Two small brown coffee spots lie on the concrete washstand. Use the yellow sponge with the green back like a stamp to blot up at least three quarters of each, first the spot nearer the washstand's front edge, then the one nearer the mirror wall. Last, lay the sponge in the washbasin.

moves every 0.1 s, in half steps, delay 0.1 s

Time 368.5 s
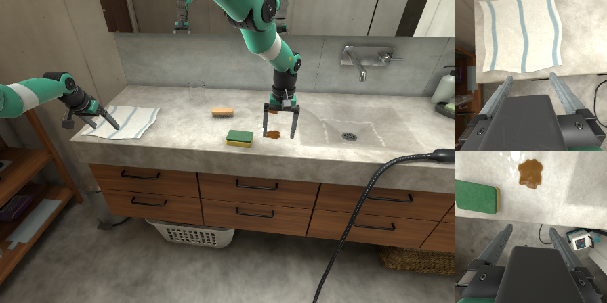C538 R539629432500600500599500486080e510524399 L384628450507588547599500486080e371554364

hold
R499500502
R498504506503502499500
R494510513505502497500
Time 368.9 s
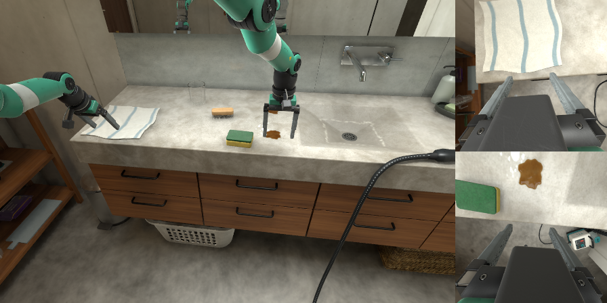C538 R539629432500600500599500486080e510525399 L384628450507588548599500486080e371554364

R489516522508504494500e476528490
R481522532511506491500e461544483
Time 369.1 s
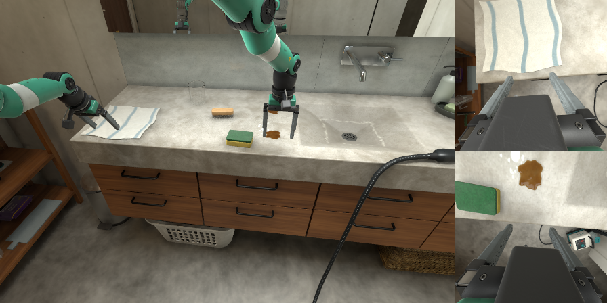C538 R538629433501600501599499485080e509526398 L384628450507588547599500486080e371554364

R474526540516508489500e449556475
R467526544521510488500
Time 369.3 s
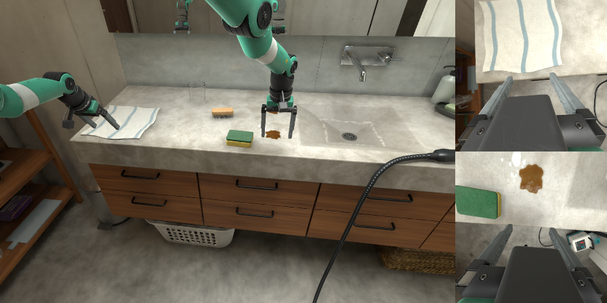C538 R537631435503600504599497483080e505530397 L384628450507588547599500486080e371554364

R460522546525512487500
R452516543529512489500
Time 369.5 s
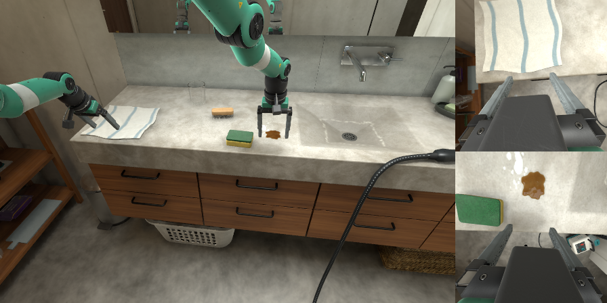C538 R534633439507599510598495480080e500536394 L384628450507588547599500486080e371554364

R444508541531514489500
R436498534532512492500
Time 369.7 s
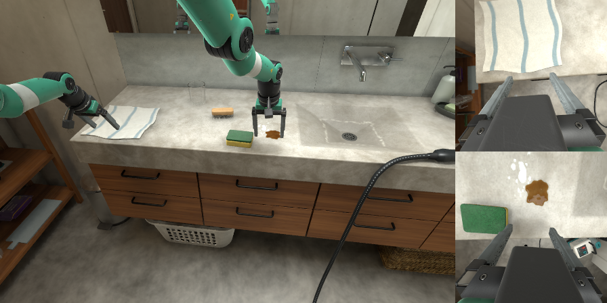C538 R530635443511598517597493476080e494541389 L384628450507588547599500486080e371554364

R434488527534512492500
R433480518534510494500
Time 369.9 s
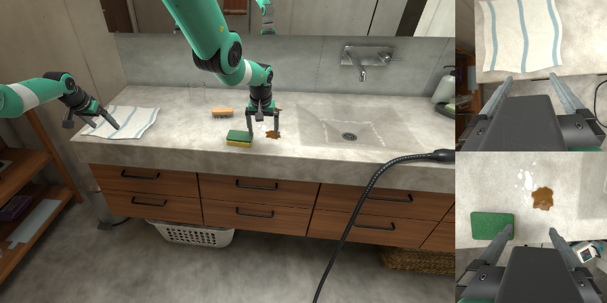C538 R525634445514596525596493472080e488546383 L384628450507588547599500486080e371554364

R437472511532510498500
R441468506528508499500
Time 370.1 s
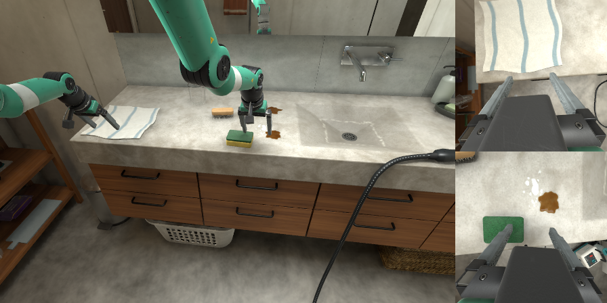C538 R520633447517593533595494469080e482550376 L384628450507588547599500486080e371554364

R449466502525508500500
R458470499521506501500
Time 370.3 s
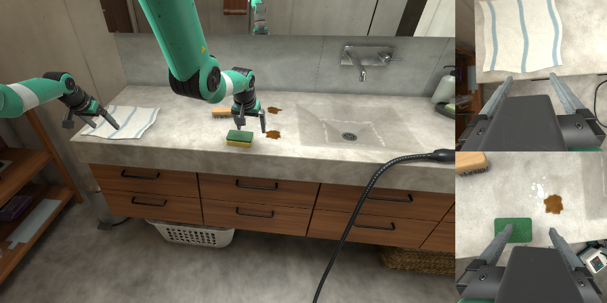C538 R515630447518590540594496466080e479552370 L384628450507588547599500486080e371554364

R471478499516504501500
R483486501
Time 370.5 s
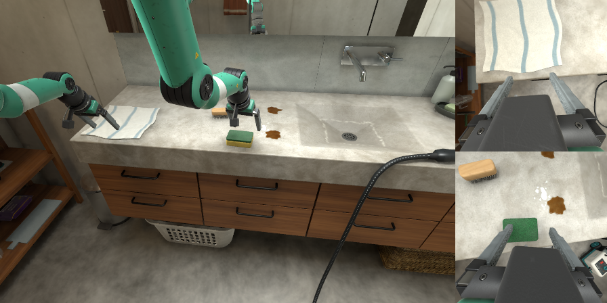C538 R511627447519587545593498464080e476553366 L384628450507588547599500486080e371554364

hold
hold
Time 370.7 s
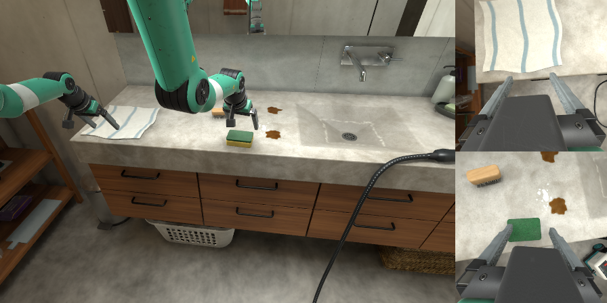C538 R510626447519586547593500464080e476553365 L384628450507588547599500486080e371554364

R498500499
hold
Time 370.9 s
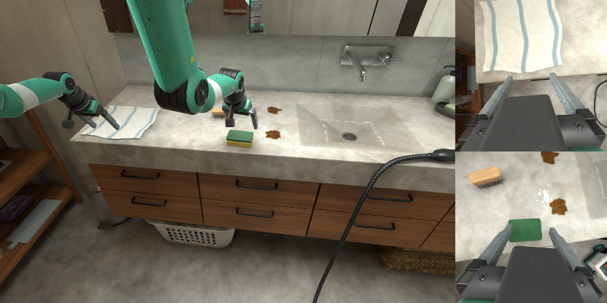C538 R510626447519586547593500464080e476553365 L384628450507588547599500486080e371554364

hold
B500499501
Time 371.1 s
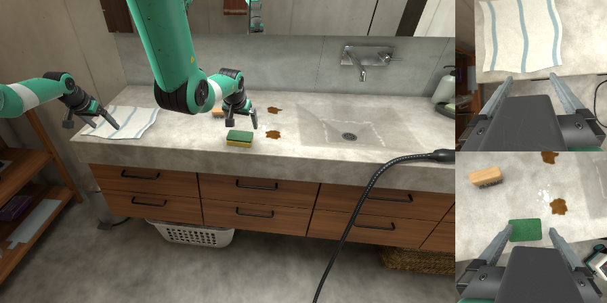C538 R510626447519586547593500464080e476553365 L384628450507588547599500486080e371554364

B498497505
B494493511
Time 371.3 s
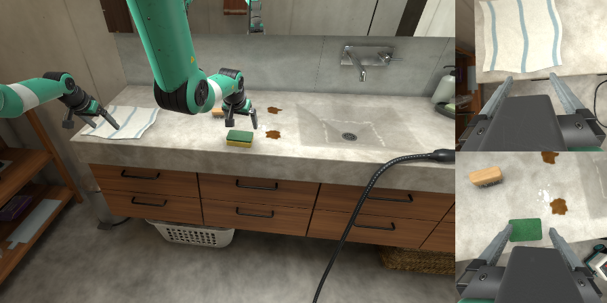C538 R510626447518586547593500464080e476553365 L384628450507588548599500486080e372554363

R501500498 B490487518
B487482524
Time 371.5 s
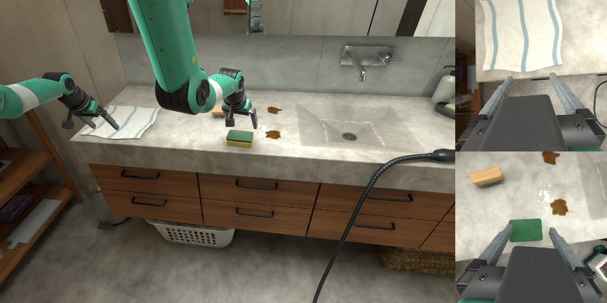C538 R509626447518586548594500466080e478553364 L383628448506588548599500488080e374554360

B484477531
B481473537
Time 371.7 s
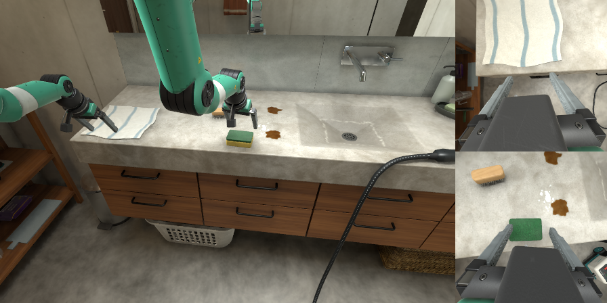C538 R510626447516586548595500469080e481553363 L384628443504588548600500491080e377554355

B478468544
B475464550
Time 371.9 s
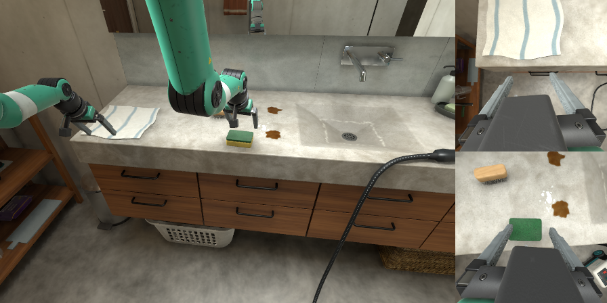C538 R510626447513586549597500474080e487553361 L384628436502588548600500497080e383554347

B472459555
B470456560
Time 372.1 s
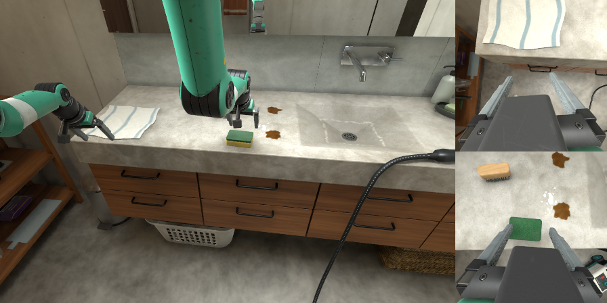C538 R510626447510586550598500481080e494553359 L385628427498588548600500504080e392554337

B468452565
B466449570
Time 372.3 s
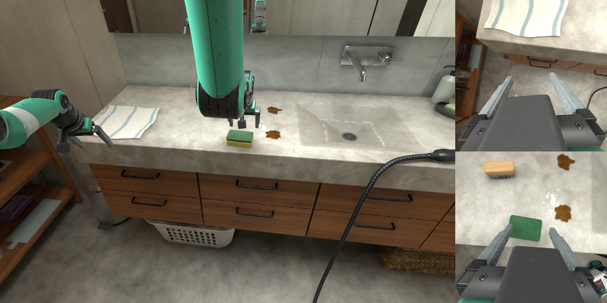C538 R511626447505586550599500490080e502553358 L388628416494588548599500513080e402554327

B464445574
B462442578
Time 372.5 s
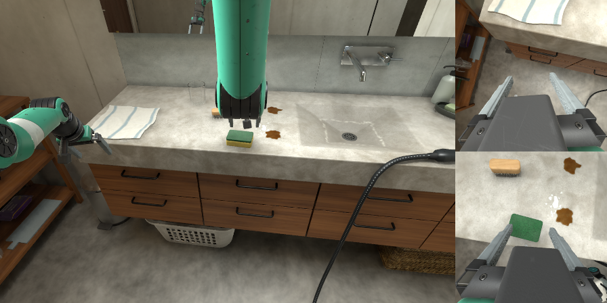C538 R511626447500586551600500500080e511553358 L392628404489588547597500523080e416554316

B461440581
B460438584
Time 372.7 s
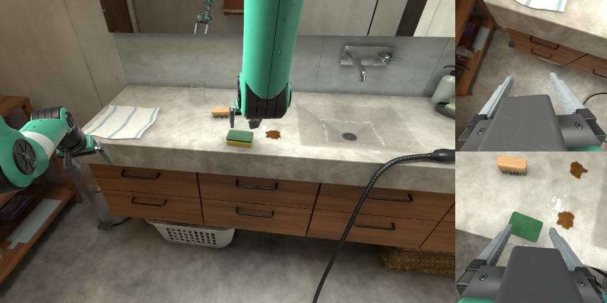C538 R511626447495586551599500511080e522553358 L398628391484588545594500534080e431554306

B459436586
B458434588
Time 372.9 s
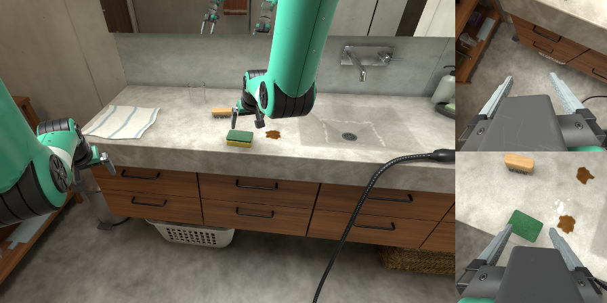C538 R511626447489586550597500523080e533553360 L406628378479588543590500545080e449554298

B458433589
B458433590
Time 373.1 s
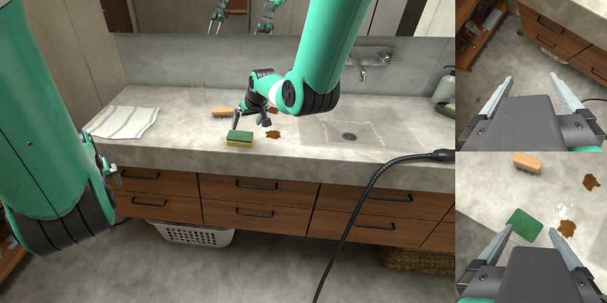C538 R512626447483586548594500535080e544553364 L416628365474588540583500555080e469554291

B457433590
B457434589
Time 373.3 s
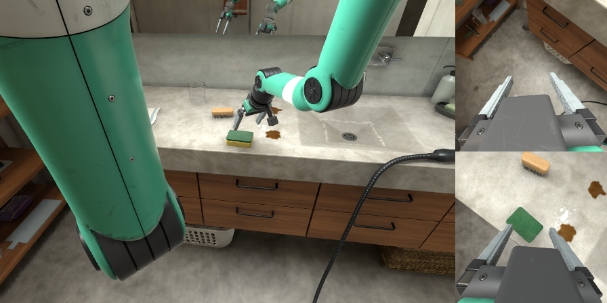C538 R512626447477586545589500547080e555553369 L427628354469588536576500566080e490554287

B458434588
B459435587
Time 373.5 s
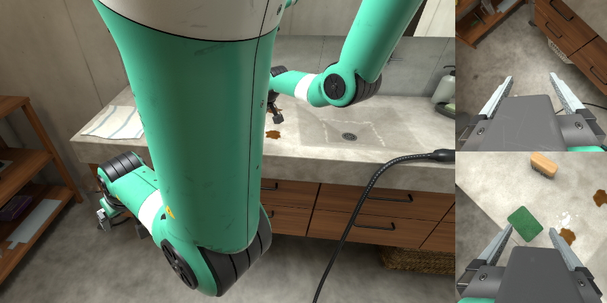C538 R513626447471586542582500557080e564553375 L440628343464588532567500575080e510554285

B459436586
B460439583
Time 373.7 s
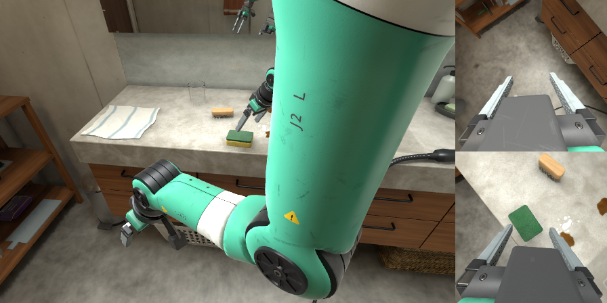C538 R513626447466586538574500567080e573553382 L454628336461588528557500582080e530554287

B462441580
B463443576
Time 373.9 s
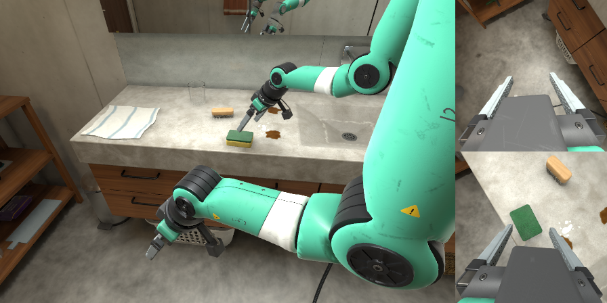C538 R513626447462586534566500575080e581553389 L468628330458588523547500588080e549554290

B465446573
B466450569
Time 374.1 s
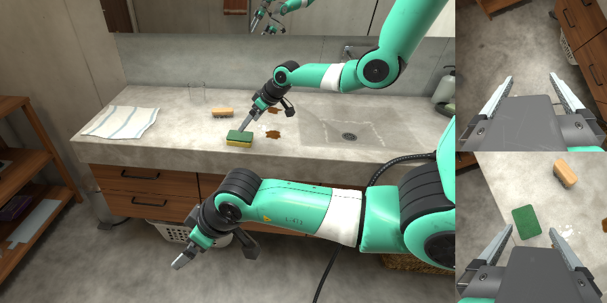C538 R514626448459586529557500582080e587553397 L480628326456588518537500593080e565554295

B469453564
B471457559
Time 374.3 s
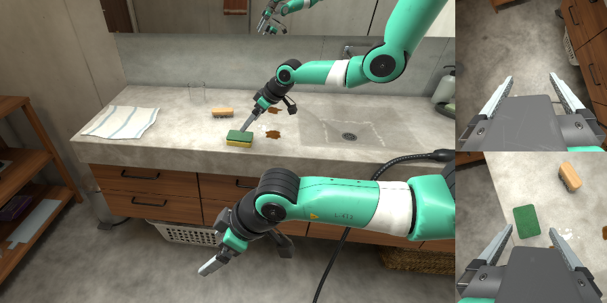C538 R514626448456586525549500587080e591553404 L492628323454588514528500596080e579554300

B473461553
B476466548
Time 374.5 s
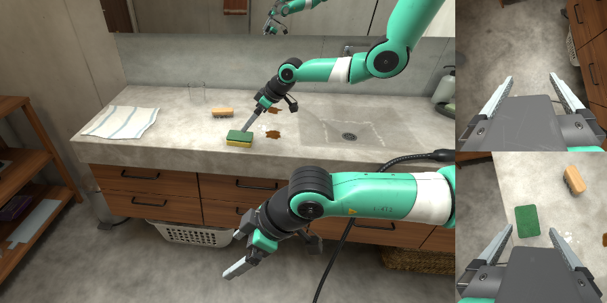C538 R514626448454586522542500591080e594553410 L503628322453588510520500598080e591554306

B479470542
B482474535
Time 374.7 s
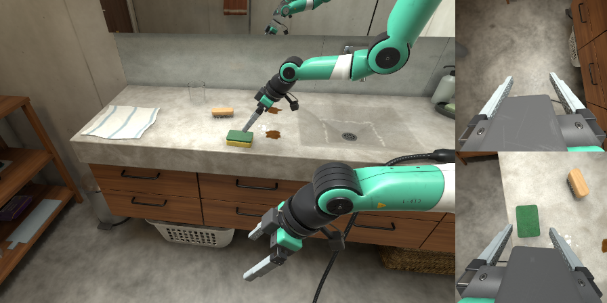C538 R514626448453586518536500593080e597553415 L511628322453588507514500599080e600554311

B485479529
B488484522
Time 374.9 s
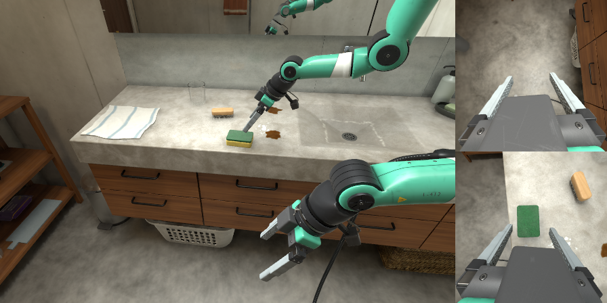C538 R514626449452586516531500595080e598553419 L517628322452588504509500600080e605554315

B492489516
B495494509
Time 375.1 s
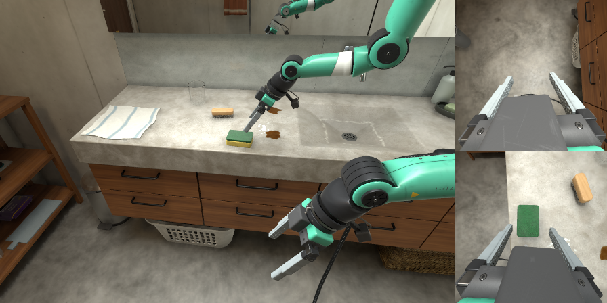C538 R514626448451586515529500596080e599553421 L521628322452588503506500600080e609554318

hold
hold
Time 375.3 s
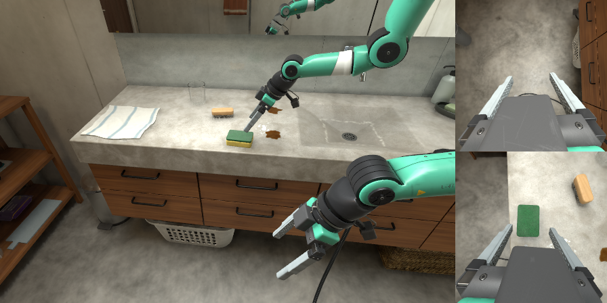C538 R514626448451586514527500596080e599553422 L522628322452588502505500600080e610554318

hold
hold
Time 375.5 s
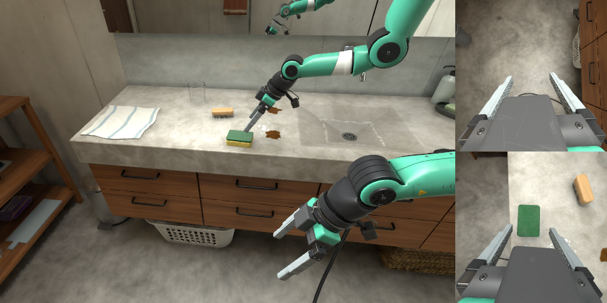C538 R514626448451586514528500596080e599553422 L522628322452588502505500600080e610554318

hold
R487514501500496500500
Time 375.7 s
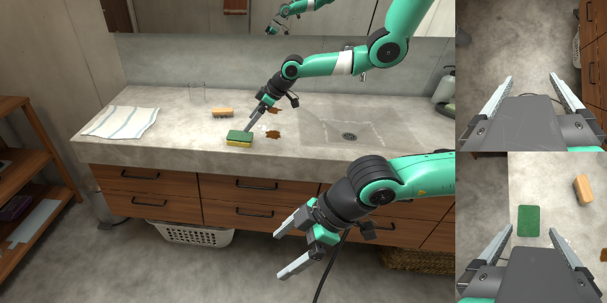C538 R514626448451586514528500596080e599553422 L522628322452588502505500600080e610554318

R471528501500494500500
R460540502500492500500
